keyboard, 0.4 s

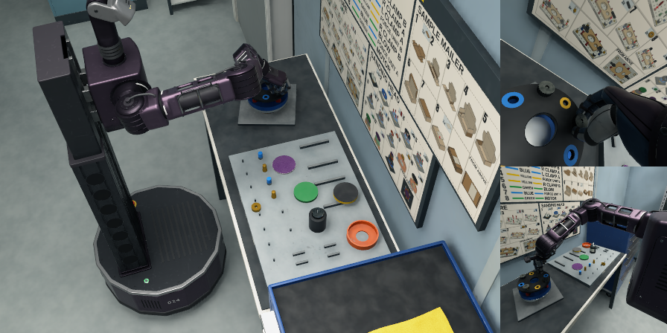R -4 1462 1487, 0 100 1, 100 0 2, 18, tips 13 24 104, 21 54 105, 5 54 105, -8 34 48, -18 34 44. Base. Camera 1577, -5 78 62, 100 7 0

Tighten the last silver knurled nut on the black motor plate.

> r1 s1 e32 x15
